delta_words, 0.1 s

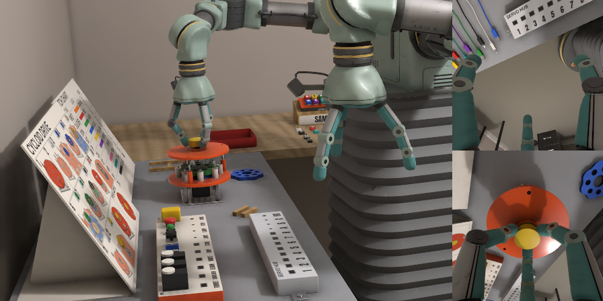R -87 358 1608, 0 100 1, 100 0 1, 33, tips 0 -25 146, 21 12 146, -21 12 146. L 183 286 1078, 0 100 0, -21 0 98, 142, tips 0 82 147, 71 -41 147, -71 -41 147. Base. Camera 494, -1 23 97, 100 6 0

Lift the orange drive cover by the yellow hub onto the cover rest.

R right 5 up 21 away 18 close 15t500512496i485492493m514491493 L right 0 tipaway 0 B500500500
